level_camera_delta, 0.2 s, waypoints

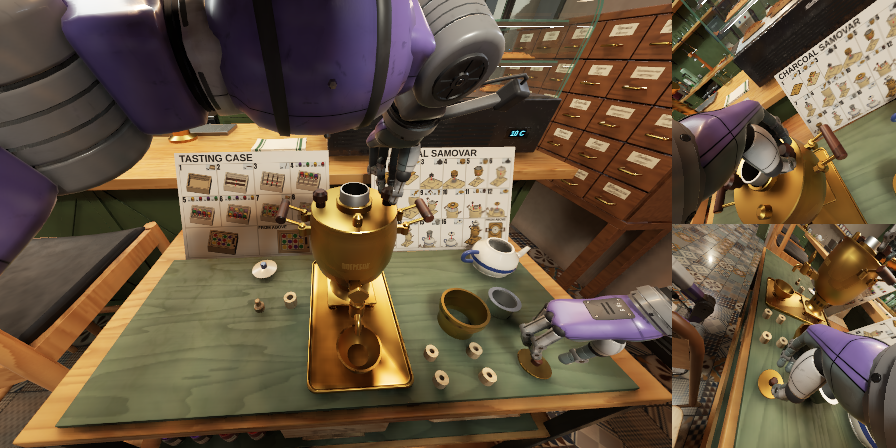R 370 409 173, 0 100 0, -94 0 33, 28, tips 15 26 124, 23 68 125, 6 68 126, -10 40 66. L 94 190 345, -1 100 0, 11 0 -99, 20, tips 16 -29 124, 24 -63 125, 7 -65 125, -10 -40 60. Base. Head -8 37. Camera 478, 0 60 80, 100 0 0

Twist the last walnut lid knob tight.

R500500500500500500500t500500500i500500501m500500500r500500500 L498500501500561500485t500494498i499503499m500503499r500500499 B500500500
